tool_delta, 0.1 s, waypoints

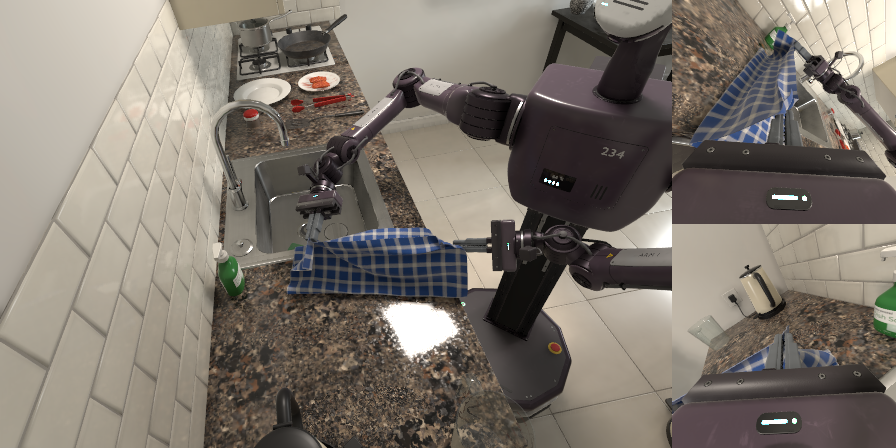R -122 679 613, -19 21 -96, -91 33 25, 3. L 226 694 572, -92 26 28, 1 -73 69, 2. Camera 1733, -7 72 69, 100 9 0

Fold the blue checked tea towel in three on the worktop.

R491505487503506502503 L487504503494495517498
